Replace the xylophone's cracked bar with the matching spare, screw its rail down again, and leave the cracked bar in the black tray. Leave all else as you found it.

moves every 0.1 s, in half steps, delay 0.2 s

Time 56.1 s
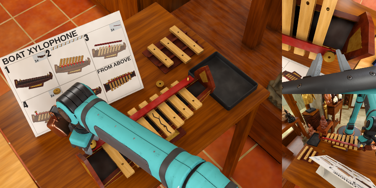C556 R453751379499600501469500405038

R503498500500626500500
R502498497500626500500
R503496497500626500500
R502496498500628500500
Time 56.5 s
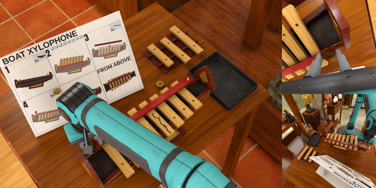C556 R453752380500600501406500466038

R502498500500628500500
R502498499500628500500
R504496498500626500500
R503496498500626500500
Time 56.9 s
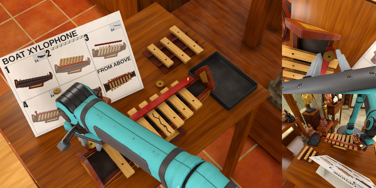C556 R453751380500600501410500545038

R503498497499626502500
R501498498499626502500
R503498499499610502500
R502496500500570500500
